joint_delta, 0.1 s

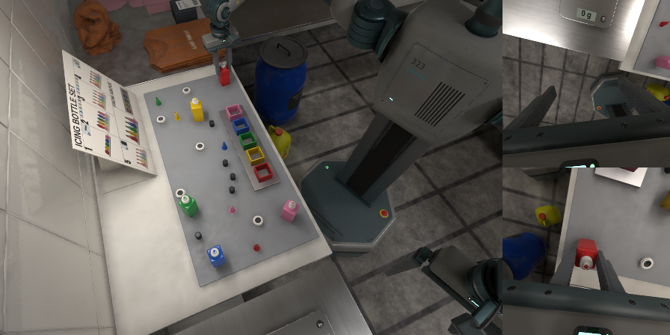R joints 83 112 -97 113 -93 76 -73, 273 -676 80, 0 0 -100, 96 -27 0, 39. L joints 89 46 -64 109 -82 114 -115, 550 261 297, 0 0 -100, 0 -100 0, 128. Torso joints 713. Base. Camera 826 55 876, -35 -35 -87, -73 69 2

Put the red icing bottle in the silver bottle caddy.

R501503517509505516505491 B500500500
